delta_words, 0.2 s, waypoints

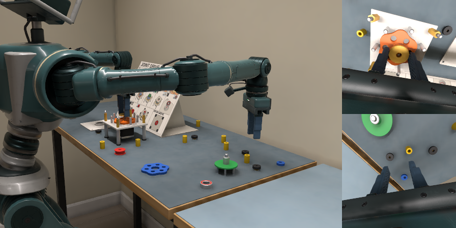R 264 341 1127, -1 100 0, -15 0 99, 42. L -186 346 1418, 0 100 0, -55 0 84, 41. Base. Camera 455, 0 24 97, 100 0 0

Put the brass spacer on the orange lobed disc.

R right 0 L down 4 close 5
